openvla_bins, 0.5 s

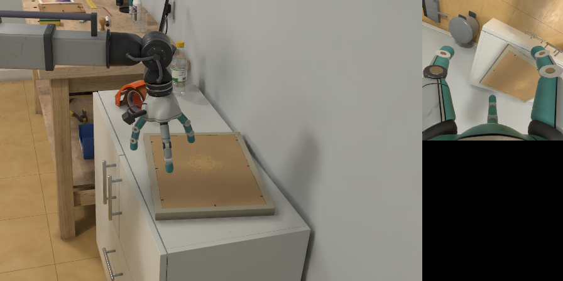R -110 21 1349, 4 87 49, -20 -47 86, 142, tips 0 -80 147, 69 40 147, -69 40 147. Camera 924, 8 -88 -48

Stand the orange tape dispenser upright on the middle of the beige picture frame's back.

134 81 207 140 174 129 254 128 129 128 127 128 128 129 128 128
